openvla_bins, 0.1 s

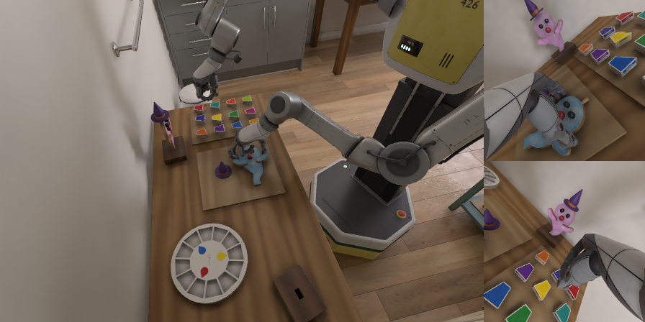R -125 -237 933, 7 63 77, -89 39 -24, 0, tips 19 45 122, 20 56 124, 7 49 67, -12 47 60. L 26 -31 878, 5 64 77, 99 -13 4, 91, tips 10 2 134, 26 -105 136, 6 -105 135, -11 -44 71. Camera 689, -7 -63 -77

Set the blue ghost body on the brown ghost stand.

128 128 128 128 128 128 0 128 128 128 128 128 128 128 128 128 128 128 128 128 128 128 128 128 128 224 128 128 128 128 128 128 128 128 128 128 128 128
